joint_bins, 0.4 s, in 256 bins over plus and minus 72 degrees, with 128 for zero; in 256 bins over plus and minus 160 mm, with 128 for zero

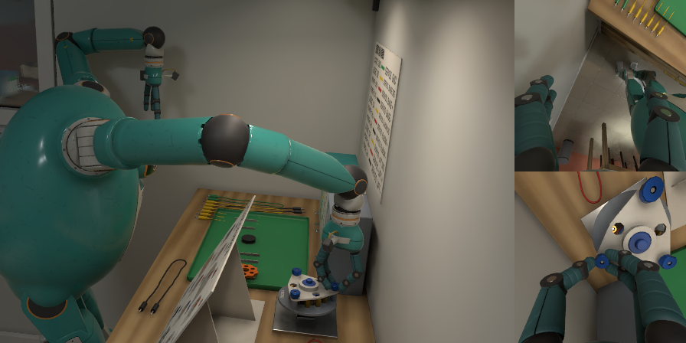R joints 104 81 -111 78 -67 68 62, 507 -465 100, -1 0 -100, -62 78 1, 12, tips 0 -15 145, 12 15 147, -12 14 146. L joints 89 123 -51 132 -55 97 -53, 253 375 299, 0 0 -100, 0 -100 0, 126, tips 0 75 145, 12 -74 147, -12 -74 147. Torso joints 468. Base. Camera -59 -1386 691, 35 88 -31, 94 -34 7

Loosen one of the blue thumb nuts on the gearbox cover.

124 129 135 130 124 130 43 0 128 128 128 128 128 128 128 128 128 128 128 128 128 128 128 128 255 128 128 128 128 128 128 128 128 128 128 128 128 128
